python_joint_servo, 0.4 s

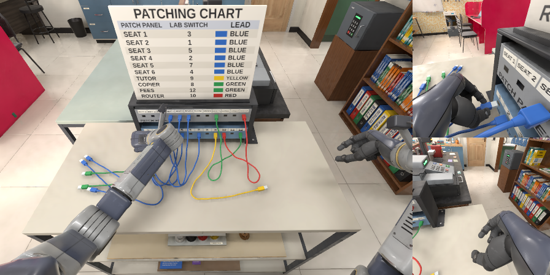R joints 61 31 -20 113 41 -99 25, 455 -375 1063, 27 46 -85, 85 -53 -1, 15, tips 15 25 124, 15 68 126, 6 43 74, -10 40 66, -22 39 60. L joints 11 41 -46 62 -24 -86 131, 654 238 902, 59 6 -80, 2 -100 -6, 2, tips 17 -34 124, 17 -58 127, 7 -46 62, -11 -44 55, -22 -42 50. Torso joints 633. Base. Head 0 47. Camera 114 -1 1494, 68 0 -73, 0 -100 0
right.servo_j([1.063, 0.542, -0.342, 1.968, 0.720, -1.723, 0.438])
right.gripper.move(0.015)
right.move_thumb(0.015, 0.025, 0.124)
right.move_index(0.015, 0.068, 0.126)
right.move_middle(0.006, 0.043, 0.074)
right.move_ring(-0.010, 0.040, 0.066)
right.move_little(-0.022, 0.039, 0.060)
left.servo_j([0.199, 0.718, -0.795, 1.090, -0.425, -1.506, 2.286])
left.gripper.move(0.002)
left.move_thumb(0.017, -0.034, 0.124)
left.move_index(0.017, -0.058, 0.127)
left.move_middle(0.007, -0.046, 0.062)
left.move_ring(-0.011, -0.044, 0.055)
left.move_little(-0.022, -0.042, 0.050)
torso.move(0.633)
base.move(0.000, 0.000, 0.000)
head.move(-0.001, 0.820)

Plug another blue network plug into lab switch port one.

right.servo_j([1.063, 0.542, -0.341, 1.968, 0.721, -1.724, 0.438])
right.gripper.move(0.016)
right.move_index(0.015, 0.068, 0.125)
right.move_little(-0.021, 0.039, 0.060)
left.servo_j([0.203, 0.734, -0.815, 1.072, -0.402, -1.498, 2.300])
left.gripper.move(0.000)
left.move_thumb(0.018, -0.050, 0.119)
left.move_index(0.018, -0.043, 0.120)
left.move_ring(-0.010, -0.044, 0.055)
left.move_little(-0.021, -0.041, 0.051)
head.move(-0.004, 0.819)
